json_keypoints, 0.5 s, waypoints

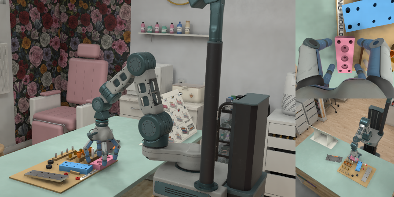R 501 53 896, 0 0 -100, 74 -67 0, 103, tips 0 -61 157, 61 0 158, 0 61 158, -61 0 157. Base. Camera -502 1385 1522, 49 -85 -20, -86 -50 3
{"arm": {"points": [501.3, 52.5, 1015.8, 455.6, 94.0, 895.8, 546.8, 11.3, 895.7], "thumb": [0.0, -61.1, 157.4], "index": [61.0, 0.0, 157.6], "middle": [0.0, 61.1, 157.6], "ring": [-61.2, 0.0, 157.0]}, "base": [0.0, 0.0, 0.000]}

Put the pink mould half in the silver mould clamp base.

{"arm": {"points": [500.2, 52.4, 1000.3, 454.4, 93.6, 880.3, 546.3, 11.4, 880.3], "thumb": [0.0, -61.1, 157.3], "index": [61.0, 0.0, 157.5], "middle": [0.0, 61.5, 157.6], "ring": [-61.5, 0.0, 157.0]}}
